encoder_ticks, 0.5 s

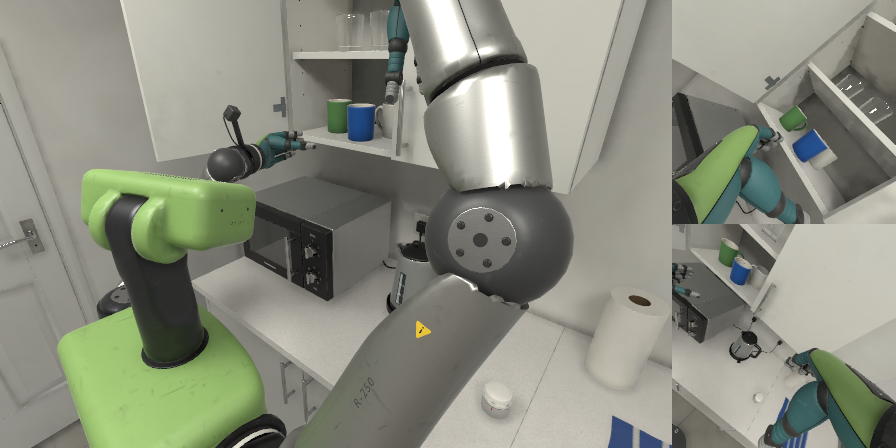R joints 154 18 -80 53 108 -115 34, 375 -108 714, 0 0 -100, 98 21 0, 96, tips 15 -12 123, 21 106 124, 4 106 125, -13 107 122, -28 104 102. L joints 85 59 -34 129 34 -94 140, 511 290 565, 91 -42 0, -42 -91 0, 96, tips 15 13 123, 21 -106 124, 4 -106 126, -13 -107 122, -28 -105 102. Camera -45 -402 758, 62 65 -43, 72 -69 -1
3806,2253,1133,2653,3279,737,2434,96,15,-12,123,21,106,124,4,106,125,-13,107,122,-28,104,102,3020,2715,1657,3513,2430,980,3642,96,15,13,123,21,-106,124,4,-106,126,-13,-107,122,-28,-105,102

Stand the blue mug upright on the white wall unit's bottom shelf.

done
